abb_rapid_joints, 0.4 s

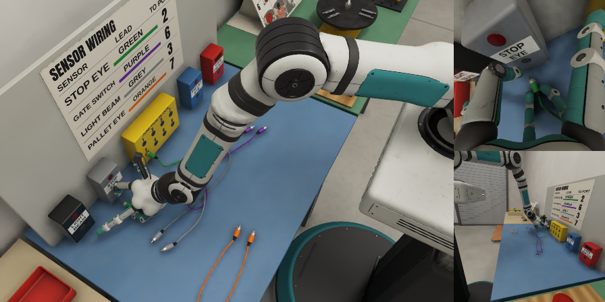R joints -32 70 88 28 -27 167, 692 337 32, 72 20 -67, -65 -17 -74, 41, tips 0 -28 146, 109 -35 132, 17 23 147, -17 23 146, -112 -37 129. Torso joints 830. Base. Camera 207 618 958, 30 -49 -82, -86 -51 -1
MoveAbsJ [-32.4,69.8,88.0,28.2,-27.4,166.5], vmax, fine, tool0;
g_MoveTo 41.3;
Set_thumb [0.0,-28.5,146.3];
Set_index [109.4,-35.1,132.5];
Set_middle [16.8,23.3,146.5];
Set_ring [-16.9,23.3,146.3];
Set_little [-112.5,-36.6,129.0];
Set_torso [830.0];
Set_base [0.0,0.0,0.0];

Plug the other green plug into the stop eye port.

MoveAbsJ [-32.4,70.9,87.2,28.0,-27.7,166.9], vmax, fine, tool0;
g_MoveTo 34.0;
Set_thumb [0.0,-22.7,144.4];
Set_index [110.9,-36.1,131.0];
Set_middle [13.6,18.8,144.8];
Set_ring [-13.5,19.1,144.7];
Set_little [-110.5,-36.1,131.0];
Set_base [0.1,0.0,0.0];
